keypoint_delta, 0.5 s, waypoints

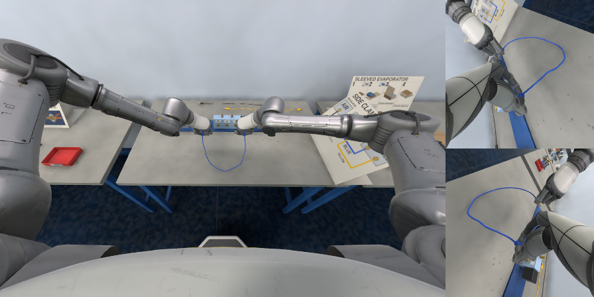R 116 578 526, 13 93 35, -99 12 5, 0, tips 18 40 123, 19 64 124, 7 48 67, -11 46 60. L -105 579 526, -13 93 35, -99 -12 -5, 0, tips 18 -40 122, 20 -63 124, 7 -49 66, -11 -47 59. Base. Head 0 53. Camera 713, 0 80 60, 100 0 0

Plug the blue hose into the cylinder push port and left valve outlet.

R504502502500499500500499500t502514494i502487494m500500500r500500500 L503500502500501499500501499t502486494i502513494m500501501r500499500 B579405496
